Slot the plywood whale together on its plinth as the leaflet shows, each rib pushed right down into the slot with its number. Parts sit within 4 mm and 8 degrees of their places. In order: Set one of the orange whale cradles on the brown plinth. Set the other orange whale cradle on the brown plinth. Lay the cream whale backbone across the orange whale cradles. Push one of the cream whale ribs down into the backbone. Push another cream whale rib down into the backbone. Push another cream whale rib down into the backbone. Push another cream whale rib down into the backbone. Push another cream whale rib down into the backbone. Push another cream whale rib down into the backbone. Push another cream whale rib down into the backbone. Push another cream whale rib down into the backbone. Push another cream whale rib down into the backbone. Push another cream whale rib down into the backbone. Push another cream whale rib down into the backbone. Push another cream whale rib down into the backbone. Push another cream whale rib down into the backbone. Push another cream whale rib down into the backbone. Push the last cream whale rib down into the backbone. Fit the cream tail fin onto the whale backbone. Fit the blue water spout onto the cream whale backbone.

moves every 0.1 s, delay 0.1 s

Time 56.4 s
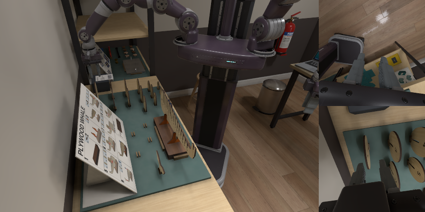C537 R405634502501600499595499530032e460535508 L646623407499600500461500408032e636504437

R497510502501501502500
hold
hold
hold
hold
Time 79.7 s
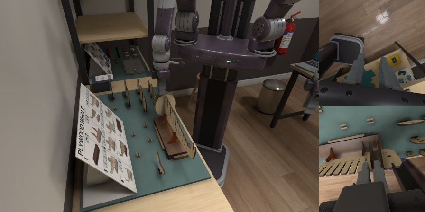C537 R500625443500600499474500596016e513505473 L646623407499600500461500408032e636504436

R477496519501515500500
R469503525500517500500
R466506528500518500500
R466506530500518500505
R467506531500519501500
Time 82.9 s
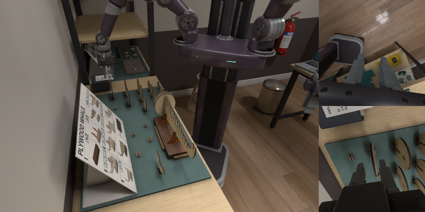C537 R423640511499600500596501527032e465527513 L646623407499600500461500408032e636504436

R501499500
hold
R501499500
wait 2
R502509500501499499494
R502519500501499499490
R502521501
R502518502
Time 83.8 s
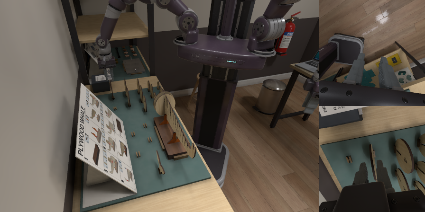C537 R424646510500600501596499528022e464531512 L646623407499600500461499408032e636504436

R503510501
hold
hold
R501499501500500500478
hold
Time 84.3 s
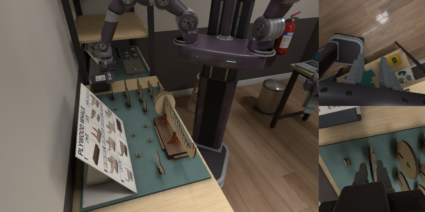C537 R424649511500600500596500528016e463534513 L646623407499600500461499408032e636504436

hold
hold
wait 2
R501494501
R501488501
R501481501
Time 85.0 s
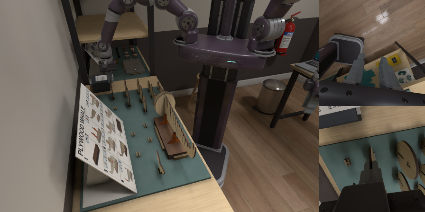C537 R424649511500600500596500528004e463534513 L646623407499600500461500408032e636504436

R501476501
R501475501
R502479500
R501488500
hold
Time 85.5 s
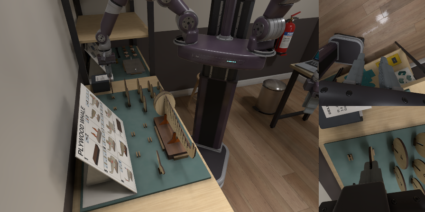C537 R424638511500600501596500528004e466526513 L646623407499600500461500408032e636504436

hold
hold
R505493496500497500500
R511486491500493500500
R517478485500488500500
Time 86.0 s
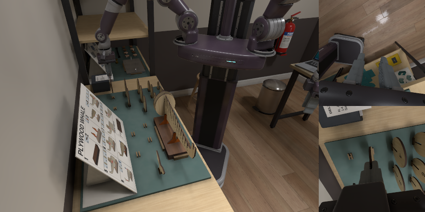C537 R425636510500600501596499529004e467524512 L646623407499600500461500408032e636504436

R523472480500484500500
R526467477499482499500
R528466476499481499500
R529469474500481499500
R530474472500481499500
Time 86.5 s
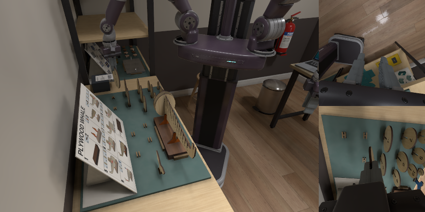C537 R436622499499600500583500555004e479510507 L646623407499600500461500408032e636504436

R532477470499481499500
R533480469499481499500
R535482469500481499500
R536484468500481499500
R535485468499481499500
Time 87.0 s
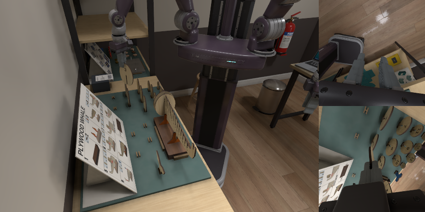C537 R453610483499600501559500580004e494500500 L646623407499600500461500408032e636504436

R535485469499481499500
R535486469499482499500
R535486469499481499500
R534486470499481498500
R534486470499481498500
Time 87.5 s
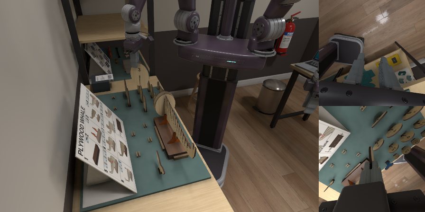C537 R471603466499600501528500596004e508494496 L646623407499600500461500408032e636504436

R534487469500481499500
R535488467500481499500
R535491467499481499500
R536495468499482499500
R534499471499483499500
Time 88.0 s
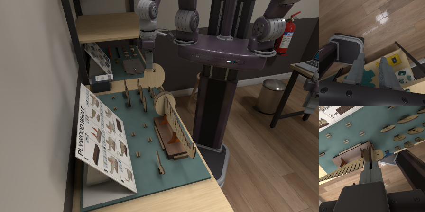C537 R489597449499600501494499600004e517492492 L646623407499600500461500408032e636504436

R529502475499485499500
R518507484499490499500
R509510492499495499500
R503507498
hold
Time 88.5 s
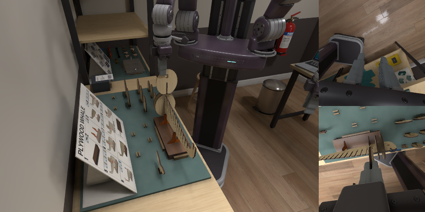C537 R502599438500600500472500596004e520494485 L646623407499600500461500408032e636504436

R500500502
hold
R500500501500500500509
R499506501
R499512502
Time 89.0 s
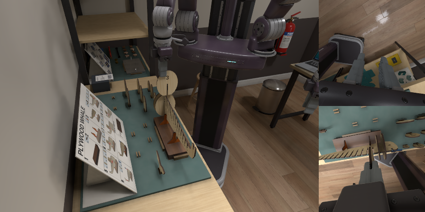C537 R502600438500600500472500596004e520495484 L646623407499600500461500408032e636504436

R499515502
R499515502500500500509
R499519501e494506486 Le500500501
R500525501
R500527501
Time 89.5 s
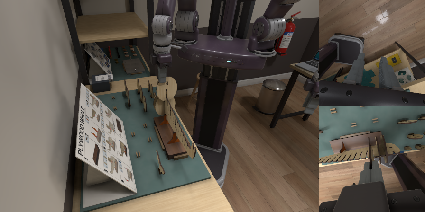C537 R501609438500600500472500596005e518498479 L646623407499600500461500408032e636504437

R499527501
R499527501
R500528501
R501528501
R501527502
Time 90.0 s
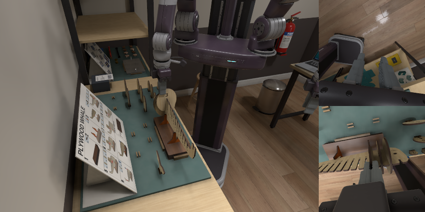C537 R501624438500600500472500596005e514506470 L646623407499600500461499408032e636504437

R500520502
R500513502
R500506501
hold
hold
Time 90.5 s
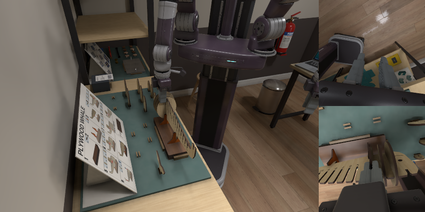C537 R502634438500600500472500596005e512513465 L646623407499600500461500408032e636504437

hold
hold
hold
R499500502
hold
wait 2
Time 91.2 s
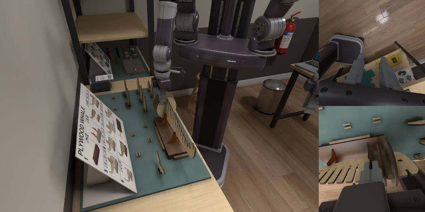C537 R501634438500600500472500596005e512513465 L646623407499600500461500408032e636504437

R500500501500500500514
R500500501500500500507
hold
hold
R499495501
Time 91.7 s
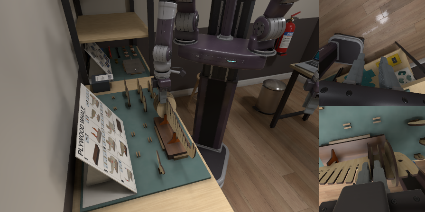C537 R502634438500600500472500596012e512513464 L646623407499600500461500408032e636504437

R499489501
R500482501
R500477501
R498476502500503500504
R494478505500508500500
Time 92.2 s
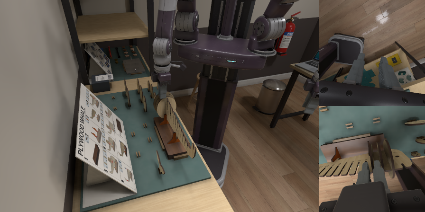C537 R501626438500600500472500596013e514508468 L646623407499600500461500408032e636504437

R485483512500513500505
R474491521500516500500
R466496527500518500505
R463498529501519500500
R464498529501519500505
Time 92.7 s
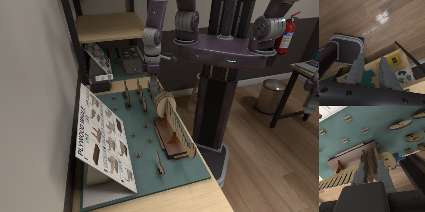C537 R490620447500600499499501600026e510503477 L646623407499600500461500408032e636504437

R466498527501518500500
R473500522500515501500
R482506515500509501500
R491507508501504501500
R497504503
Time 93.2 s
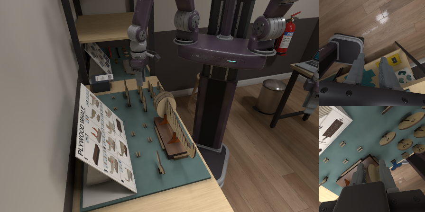C537 R476621457501600500524500597031e500503483 L646623407499600500461499408032e636504437

R500501502500500501504
R501499501500500500500
R500499501500500500497
hold
hold
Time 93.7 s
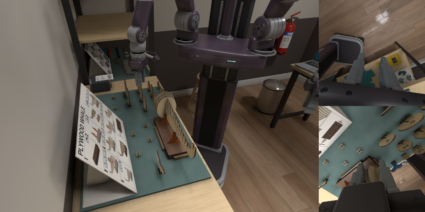C537 R475622458500600500524500597032e500504483 L646623407499600500461500408032e636504437

hold
B501501498
B503505489
B505511477
B508518465
B512523454
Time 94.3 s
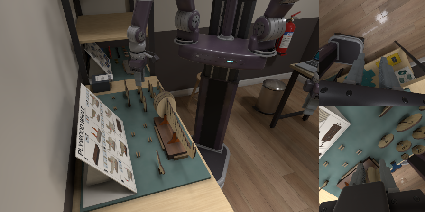C537 R475622460500600500528500596032e500504483 L644623404499600500458499409032e635504433

B515527444
B517531436
B518534429
B519536425
B520537422
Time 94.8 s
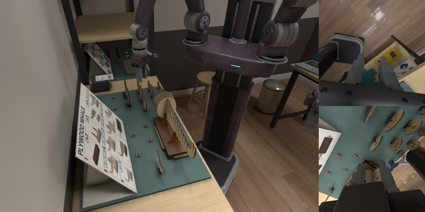C537 R476622470500600500548500588032e506504488 L630623379499600500440500420032e627504410

B521537421
B521536423
B519535428
B517532433
R501499502 B515528441
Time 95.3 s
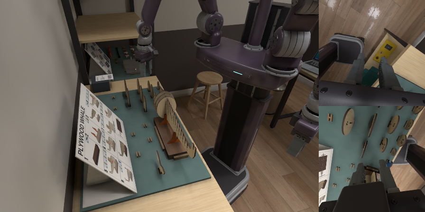C537 R481622483500600500570500571032e515504492 L603623352499600500420500441032e609504383

B513524450
B510519461
B506513473
B503507486
hold
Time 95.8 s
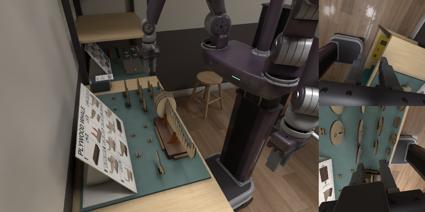C537 R486622489500600500581500558032e521504493 L583624340499600501411500455032e595504370

hold
hold
hold
hold
hold
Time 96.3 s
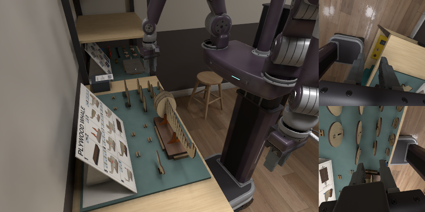C537 R486622490500600500582500558032e521504493 L582623340499600500410500456032e594504369

hold
hold
R493502506500502500500
R483505512500504500500
R471509520500506500500
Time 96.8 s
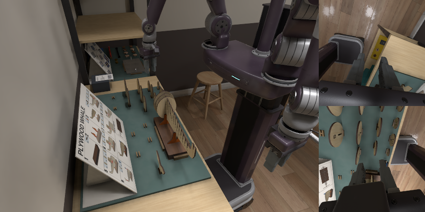C537 R485622491500600500582500557032e520505494 L583623340499600500410499456032e594504369

R462512526500509500500
R457514529500510501500
R456515529500510501500
R455515530500511501500
R455515530501511501500
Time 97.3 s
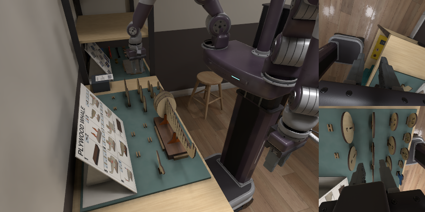C537 R465629503501600499590499543032e507516501 L582623340499600500410500456032e594504369

R457515529501510501500
R462515526501508502500
R475517518500506502500
R489518509
R497512503
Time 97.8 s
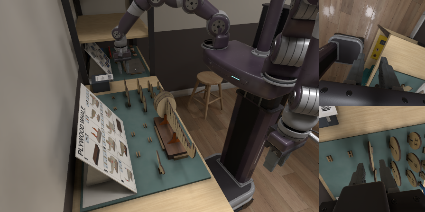C537 R445637517501600499596499528032e496535509 L582623340499600500410500456032e594504369

R500504500501500501500
hold
hold
hold
hold
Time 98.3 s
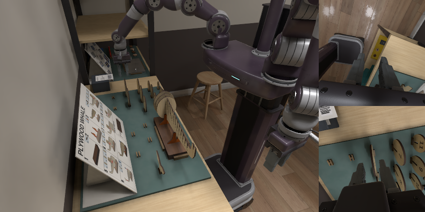C537 R444641518500600500596500528032e495538509 L582623340499600500410500456032e594504369

R502509500500500500494
R503519499500500500490
R503522498
R502519499
R501511499
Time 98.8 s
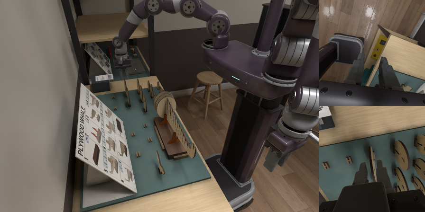C537 R444648517500600500596500528022e494542509 L582623340499600500410500456032e594504369

R501503500
hold
R502498500500500500478
R501498500
hold
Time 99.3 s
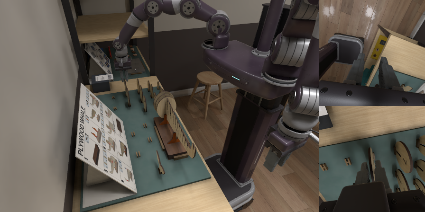C537 R444650517500600500596500528004e493544509 L582623340499600500410500456032e594504369

hold
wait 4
R502499500
R502499500500500500500
hold
hold
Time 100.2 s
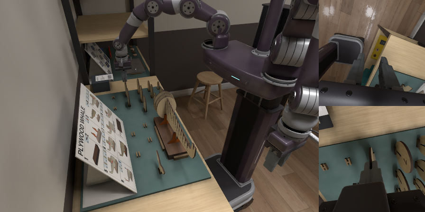C537 R444650517500600500596500527004e493544509 L582623340499600500410500456032e594504369

R502494501
R502488501
R502480500
R502475500
R501475500
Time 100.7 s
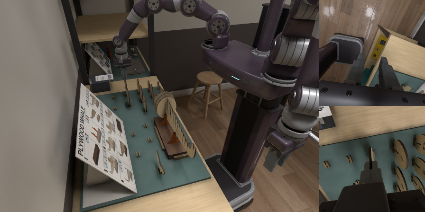C537 R445645517500600500596500528004e494540509 L582623340499600500410500456032e594504369

R500479500
R500487500
hold
hold
hold
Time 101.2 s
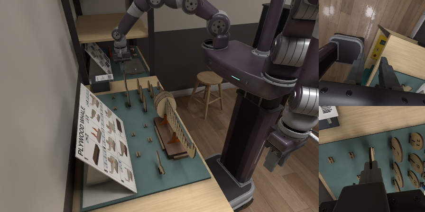C537 R444638517500600500596500528004e496535509 L582623340499600500410500456032e594504369

R504491497500497500500
R507482492500493500500
R510473488500488500500
R513469485500486500500
R513470483500487500500
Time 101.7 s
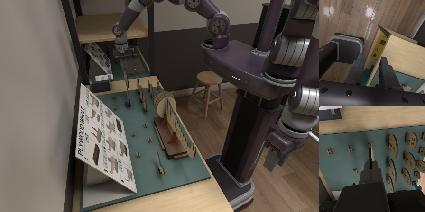C537 R447630513499600500592500539004e499528507 L582623340499600500410500456032e594504369

R514476482499487499500
R518480475499485499500
R523481467500483499500
R527481462500481500500
R530481460500480500500
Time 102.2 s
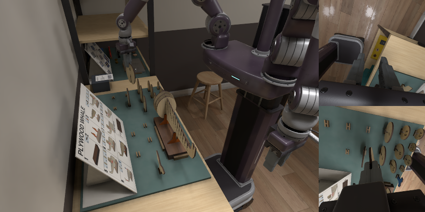C537 R456618500499600500577500563004e507515500 L582623340499600500410500456032e594504369

R529481461499480499500
R529482462499480499500
R528482462499480499500
R528482460500480499500
R528483461500480499500
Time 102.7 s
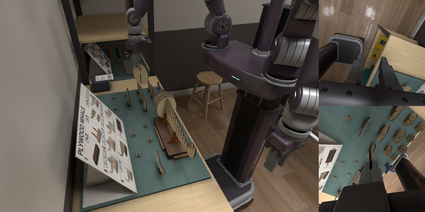C537 R471608479499600500549500587004e520504489 L582623340499600500410500456032e594504369

R528484461499480499500
R528484462499480499500
R529483461499480499500
R529485461499480499500
R530487461499480499500
